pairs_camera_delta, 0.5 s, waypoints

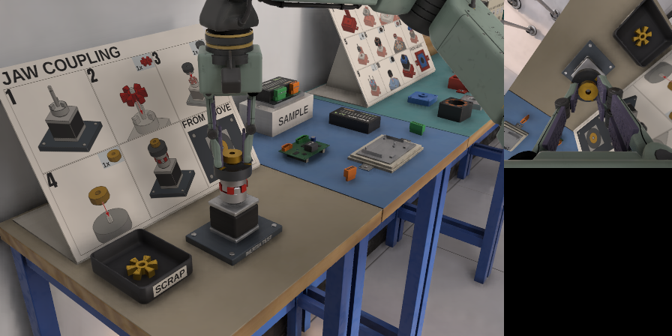R -29 -27 769, 1 89 45, -100 3 -4, 28. Camera 1322, -1 -89 -45

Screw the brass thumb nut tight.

position x=+0 y=+0 z=+1 rotation rx=+0.6 ry=+51.2 rz=+25.6 grip=-10
